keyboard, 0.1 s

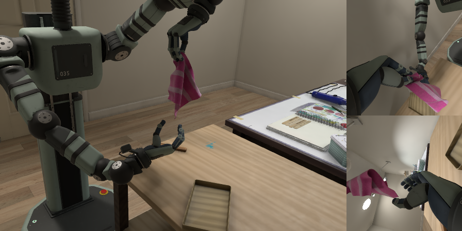R 12 366 776, 25 -69 67, 97 20 -16, 39, tips 12 13 104, 18 65 105, 3 65 105, -10 66 102. L 19 162 816, -1 100 0, 85 1 53, 0, tips 13 -29 105, 21 -39 105, 5 -43 106, -11 -38 102. Camera 544, 2 39 92, 100 -5 0

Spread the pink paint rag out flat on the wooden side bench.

R> d2 r5 w3
